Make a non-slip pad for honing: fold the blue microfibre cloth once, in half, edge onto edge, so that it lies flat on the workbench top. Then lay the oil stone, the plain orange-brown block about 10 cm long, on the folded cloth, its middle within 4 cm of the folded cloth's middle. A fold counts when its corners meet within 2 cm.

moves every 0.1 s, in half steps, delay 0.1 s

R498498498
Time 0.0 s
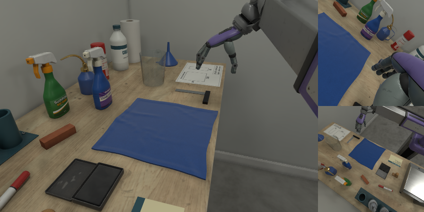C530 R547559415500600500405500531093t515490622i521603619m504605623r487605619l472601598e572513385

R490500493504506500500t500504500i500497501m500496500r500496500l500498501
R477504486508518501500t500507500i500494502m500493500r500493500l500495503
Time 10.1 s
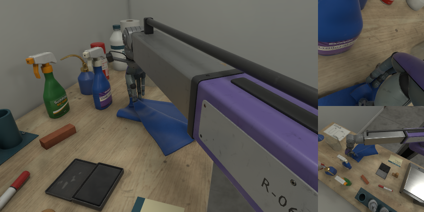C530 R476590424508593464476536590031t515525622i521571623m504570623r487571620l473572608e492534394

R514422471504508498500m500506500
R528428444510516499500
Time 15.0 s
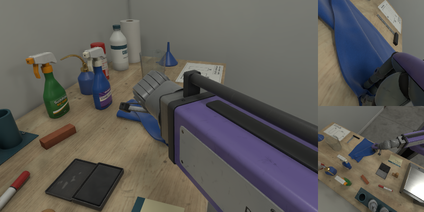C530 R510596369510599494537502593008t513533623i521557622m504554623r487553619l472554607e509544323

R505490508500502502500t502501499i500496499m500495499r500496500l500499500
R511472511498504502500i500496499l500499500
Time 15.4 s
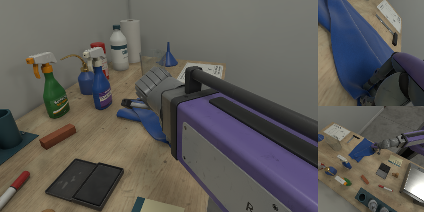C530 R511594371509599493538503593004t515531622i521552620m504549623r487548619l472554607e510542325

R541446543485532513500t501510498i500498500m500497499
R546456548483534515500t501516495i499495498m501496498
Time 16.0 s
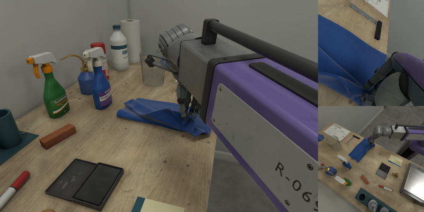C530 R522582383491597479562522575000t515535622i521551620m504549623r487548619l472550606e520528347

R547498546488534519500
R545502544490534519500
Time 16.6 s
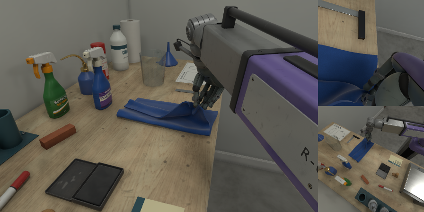C530 R532581394470592475575539553000t514535622i521551620m504549623r487548619l472550606e533526364

hold
hold
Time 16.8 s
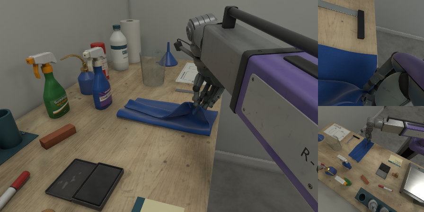C530 R532581394469592475576539552000t514535622i521551620m504549623r487548619l472550606e533526364

hold
R522512522497512508500
R545524544495524516500
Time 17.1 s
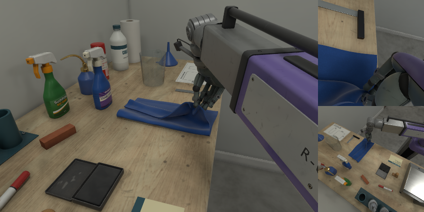C530 R532581394469592475576539552000t514535622i521551620m504549623r487548619l472550606e533526364

R554538552495530518500
R541542539497524514500
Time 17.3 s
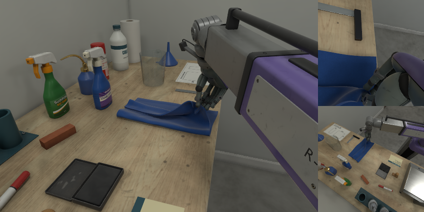C530 R536583398463590476577544546000t514535622i521551620m504549623r487548619l472550606e538528369

R528542524499514508500
R515532515500506504500
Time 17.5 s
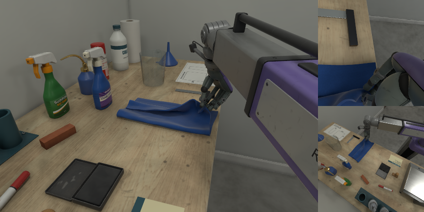C530 R540587403457587478579548538000t514535622i521550620m504549623r487548619l472550606e544531374

R508516507t502511496i500499500m500500499r500505501l499505501
R502502502t502499499i500511503m500510501r500512501l498513502
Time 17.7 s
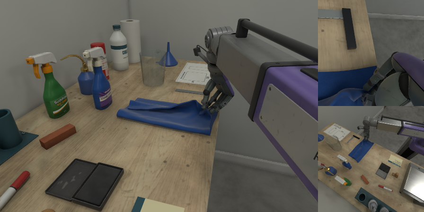C530 R542591404455587479579550536000t514535622i521550620m504549623r487548619l472550606e546534376

R500494498t501491500i500517503m500517500r499523502l499518502
Rt501489500i500518502m500518499r500515500l501516501
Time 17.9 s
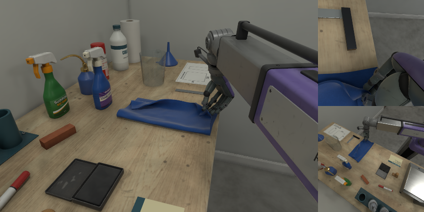C530 R542592405454587479579550536002t514536622i521553621m504552624r487553620l471555607e546535377

Ri500511501r501508499
Rt500496500r501503498l501506500
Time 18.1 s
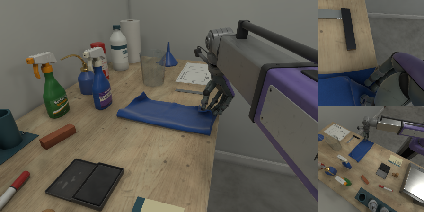C530 R542591405455587479579550536021t515529622i521566623m504564624r487567621l471567608e546534377

Ri500501500r500503499
hold
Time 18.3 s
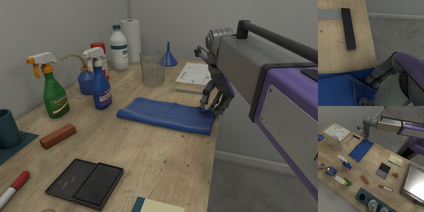C530 R542591405455587479579550536030t515525622i521570623m504570623r488568620l472571608e546534377

Rr500501500
R498498498
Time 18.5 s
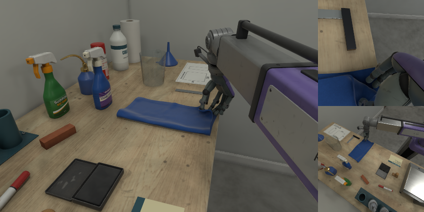C530 R542591405455587479579550536030t515525622i521570623m504570623r488571619l472573608e546534377

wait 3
R498478498t500496500i500504500m500504500r500504500l500504500
R492454495t500493500i500507500m500508500r500508500l500507499
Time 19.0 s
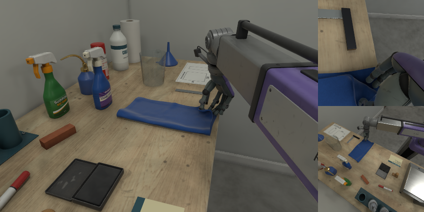C530 R542591405455587479579550536031t515525622i521570623m504570623r488571619l472573608e546534376

R477434492500494498500t500490500i500510500m500510500r500510500l501509499
R457426489502486496500l500507499
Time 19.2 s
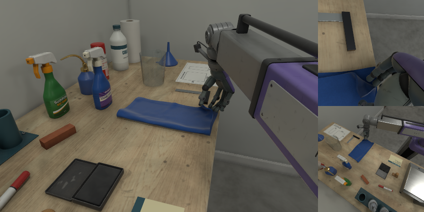C530 R541586404455587479579550536040t515520622i521575623m504576623r488576619l472577607e546531376

R427434482504470494500r500504500l500504499
R398448476507456492500
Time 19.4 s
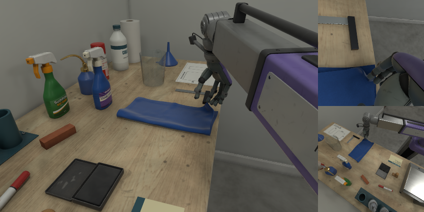C530 R536578403457588478577548541050t515515622i521580623m504580623r488581619l472582606e542525375

R382470471507444489500
R376484470509438489500
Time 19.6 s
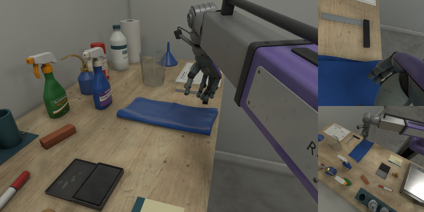C530 R526574401464589473571545554051t515514622i521581623m504581623r488581619l472583606e534521372

R376496470511436491500
R380502471513436493500
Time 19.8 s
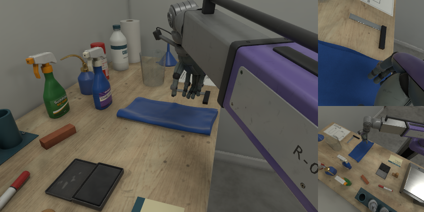C530 R514573398475592469559540570051t515514622i521581623m504581623r488581619l472583606e523519368

R386504469515436493500
R386504469516436495500
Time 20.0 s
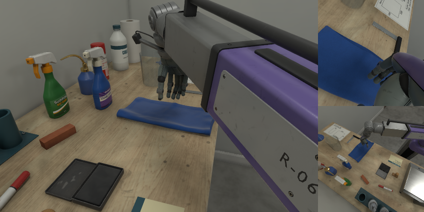C530 R503574395484594469544535583051t515514622i521581623m504581623r488581619l472583606e513520363

R380504467516434497500
R378506466516434499500
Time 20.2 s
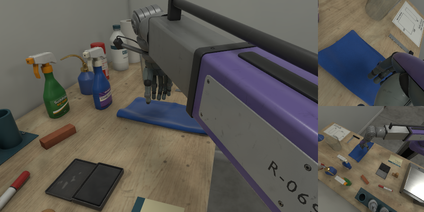C530 R492574392493596472525529592051t515514622i521581623m504581623r488581619l472583606e504521358

R378506466516436501500
R384504469516436503500
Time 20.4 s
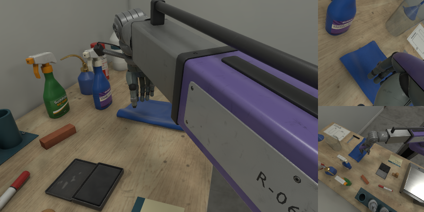C530 R480575389500597476504524597051t515514622i521581623m504581623r488581619l472583606e497522353

R386504469516436505500
R388504467516434505500
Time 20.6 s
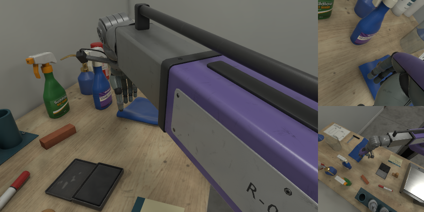C530 R469575386504598481483519597051t515514622i521581623m504581623r488581619l472583606e490523349

R388506467515436507500
R386506467515436509500
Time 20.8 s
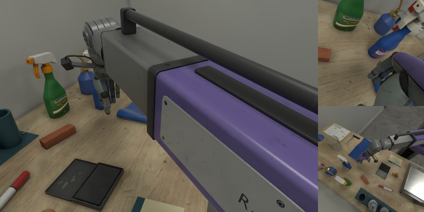C530 R458576383507599487461514591051t515514622i521581623m504581623r488581619l472583606e484524345

R386508469513440511500
R388510469511444513500
